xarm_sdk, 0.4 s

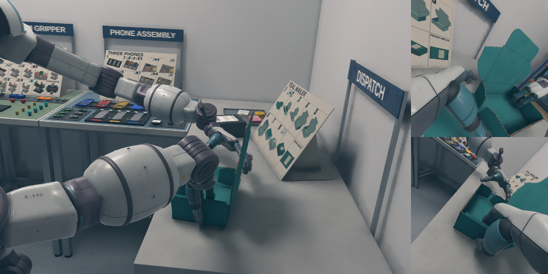R 724 -107 877, 5 -1 -100, 25 97 0, 4, tips 22 50 151, 30 74 153, 6 75 153. L 786 156 910, -28 -82 -50, -95 31 2, 119, tips 23 36 142, 35 -148 145, 6 -147 141. Base. Camera 705 -994 1447, 2 93 -36, 100 -1 4
right.set_servo_cartesian([724.2, -107.4, 877.4, -179.9, 2.8, 165.3])
right.set_gripper_position(28)
right.move_thumb(21.6, 49.9, 150.5)
right.move_index(29.9, 73.5, 153.2)
right.move_middle(5.8, 74.9, 152.9)
left.set_servo_cartesian([786.0, 155.8, 910.2, 177.5, -59.9, -106.1])
left.set_gripper_position(850)
left.move_thumb(22.9, 35.7, 141.9)
left.move_index(34.7, -147.5, 144.7)
left.move_middle(6.5, -147.0, 140.8)
base.move(0.0, 0.0, 0.0)

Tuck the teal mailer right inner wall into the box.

right.set_servo_cartesian([724.3, -107.3, 878.1, -179.8, 2.8, 165.3])
right.set_gripper_position(0)
right.move_thumb(23.6, 66.1, 144.4)
right.move_index(29.5, 59.9, 147.6)
right.move_middle(6.0, 68.2, 150.0)
left.set_servo_cartesian([775.6, 151.5, 904.9, 177.5, -60.0, -105.2])
left.move_thumb(23.0, 35.4, 142.5)
left.move_index(36.3, -164.4, 133.5)
left.move_middle(6.5, -154.0, 141.0)
base.move(0.0, 0.1, 0.0)
